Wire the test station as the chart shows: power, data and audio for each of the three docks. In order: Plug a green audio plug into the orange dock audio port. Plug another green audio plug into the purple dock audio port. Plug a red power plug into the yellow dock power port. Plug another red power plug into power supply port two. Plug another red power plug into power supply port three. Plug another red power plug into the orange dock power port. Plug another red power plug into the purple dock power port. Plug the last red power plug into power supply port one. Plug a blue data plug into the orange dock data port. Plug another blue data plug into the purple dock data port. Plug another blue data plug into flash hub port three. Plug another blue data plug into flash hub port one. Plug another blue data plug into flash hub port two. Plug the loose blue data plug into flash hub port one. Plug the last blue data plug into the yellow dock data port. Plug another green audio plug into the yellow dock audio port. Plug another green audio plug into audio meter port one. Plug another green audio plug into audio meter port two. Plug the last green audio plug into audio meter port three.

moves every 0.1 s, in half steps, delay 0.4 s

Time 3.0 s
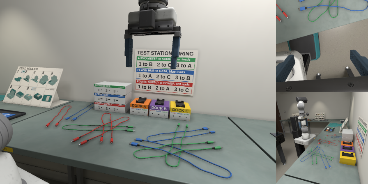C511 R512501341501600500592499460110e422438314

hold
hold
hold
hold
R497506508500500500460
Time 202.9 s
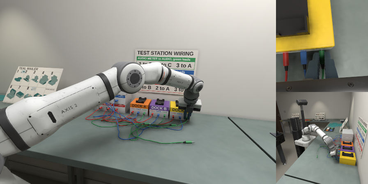C511 R577573442510590543597501476010e494509365

R503502507
R502502501
R501500498
hold
R501500498
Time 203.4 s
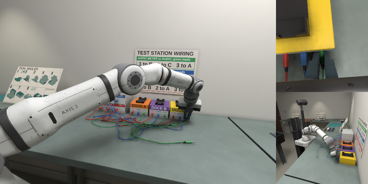C511 R577573442510590542597501476010e495510366

hold
hold
R501500498500500500511
hold
hold
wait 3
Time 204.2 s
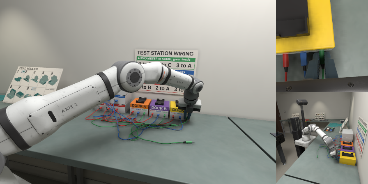C511 R577573442510589544597501476010e494508365

R498496499
R498492496
R497482491500502500500
R494470484500506500500
R490458479500514500503
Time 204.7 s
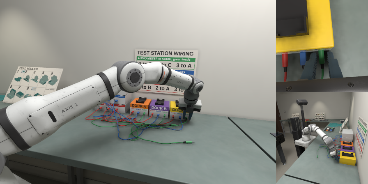C511 R577573442510589544597501476021e494508365

R484452477500526500500
R477454477500538500500
R467458478500548500500
R460468477498554499500
R454478476498556499500
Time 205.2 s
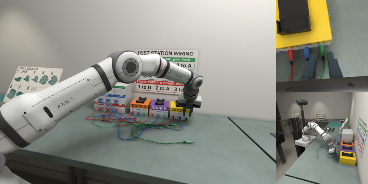C511 R575566438514589543595501468021e491500362

R449490475500558500500
R448498474500558500500
R449506475497556501500
R454514479497556501500
R464520482500552500500
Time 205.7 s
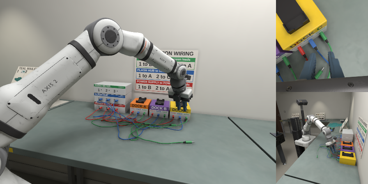C511 R565557432533589532570500428024e477480358

R475522488500542500500
R486522493500528500500
R495518497500516500500
R498510499500508500500
hold
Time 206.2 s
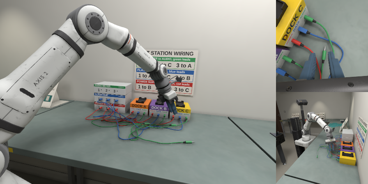C511 R553560426544589513527500404024e465472359

hold
hold
R501506498500502500495
R503516499
R507530500500504500500
R512540501500506500500
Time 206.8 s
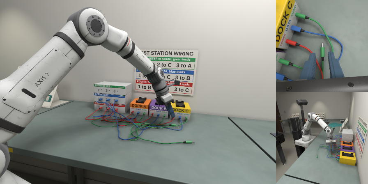C511 R552563426545589508516500401024e465473361

R519546501498506499500
R522544500499506497500
R513532502501504498500
R500520500
R493508500500502500500
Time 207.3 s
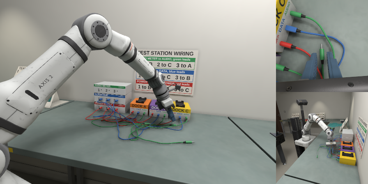C511 R554570426545589506512500401019e467476363

R491502499
R493500500500500500500
hold
hold
R501500498500500500481
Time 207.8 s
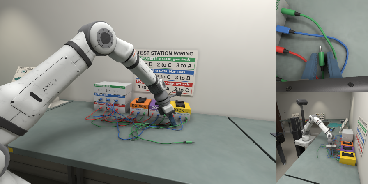C511 R555577426546589504509500400019e470480365

hold
hold
hold
hold
hold
R500488500
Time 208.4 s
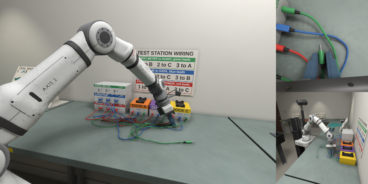C511 R555577426546589504509500400011e470480365

R497474501
R488450504500498500500
R474432509500494500500
R454424515500490500500
R433426520500484500500
R418436524499476502500
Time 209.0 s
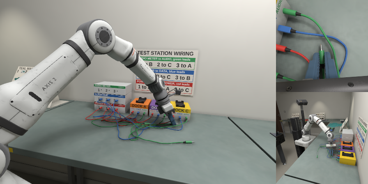C511 R555575426546589504509500400010e469479365

R410448529499470502500
R407458531501470503500
R404464531501470503500
R401470532499468502500
R398474532499468502500
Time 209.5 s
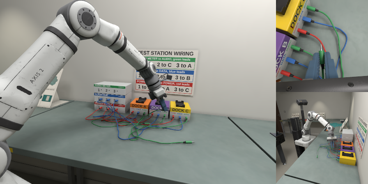C511 R540556430546588510522500402010e457468359

R398476532500468500500
R398478532502468501500
R398480532501468503500
R398482532499470502500
R398482532499470502500
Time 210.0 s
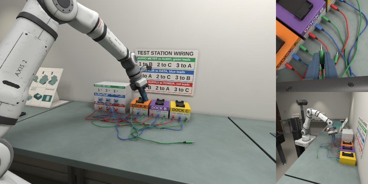C511 R514546439540589522550499413010e443459353

R398482532499468502500
R399482531499468502500
R398482532501468503500
R398482532501468503500
R400482534499470502500
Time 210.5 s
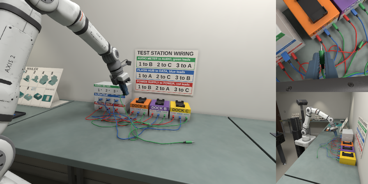C511 R485541448532589533573499431010e433455348

R403490536500470500500
R410500536500470500500
R434516533501476503500
R461530529501482503500
R482530519500488500500
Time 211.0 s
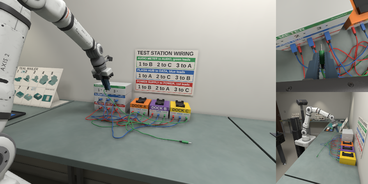C511 R458536457520590540590500456010e426454347

R493520510500494500500
R498508503
hold
hold
hold
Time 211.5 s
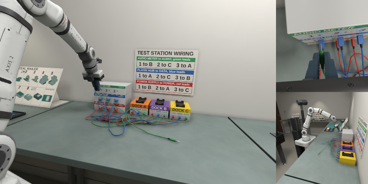C511 R442541465512590543597499475010e423456353

R502500501
R504500505
R504498508
R503498509
R503498509
R503498509
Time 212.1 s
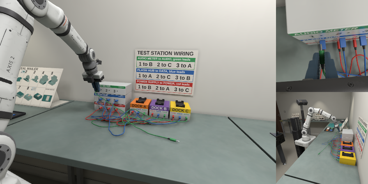C511 R442542466511590543597500476010e423457354

R503500509
R503500509
R503500509
R502498508
R502498508
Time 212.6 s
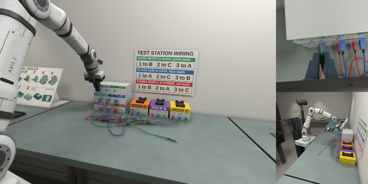C511 R443542468511590543597500476010e424458356

R502500511
R504500512
R503500514
R504500512
R504500515
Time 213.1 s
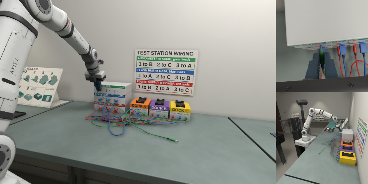C511 R444542471511590543597500476010e424459358

R505500518
R505500521
R504502522
hold
R502500511
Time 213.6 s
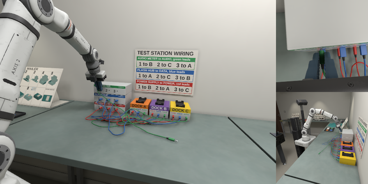C511 R444542472511590542597500476010e425460360

R502500508
R501500503
R499500497
hold
hold
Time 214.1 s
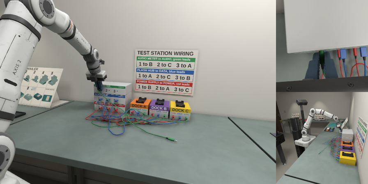C511 R444542473511590542597500476010e425460361

R499500497499500502511
hold
hold
R499498497
R499496497
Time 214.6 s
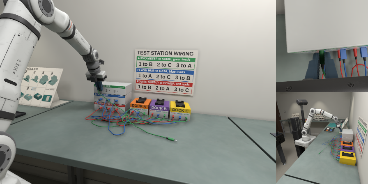C511 R444542473511589543597500476010e425460360

R500490493
R502480487
R514466469500502500500
R531460451500506500503
R554468438500516500500
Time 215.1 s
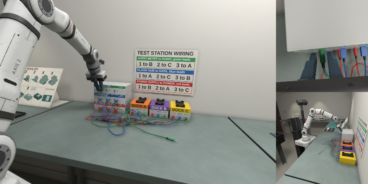C511 R444542473510590543597500476021e425459360

R570482432500526500500
R582492430498536499500
R586498430499542497500
R587502433501546498500
R588502431500548500500
